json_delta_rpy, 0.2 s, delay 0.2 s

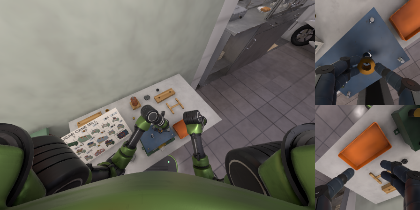R 372 -255 238, 24 -1 -97, 7 100 1, 50, tips 0 -34 146, 12 33 146, -12 33 147. L 318 -23 257, 2 2 -100, -26 -97 -3, 25, tips 0 21 145, 12 -21 146, -12 -21 146. Base. Head 0 60. Camera 99 -1 974, 50 0 -87, 0 -100 0

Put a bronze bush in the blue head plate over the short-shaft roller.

{"left": {"position": {"x": 0.0, "y": -0.2, "z": -5.5}, "grip": 0.08}}
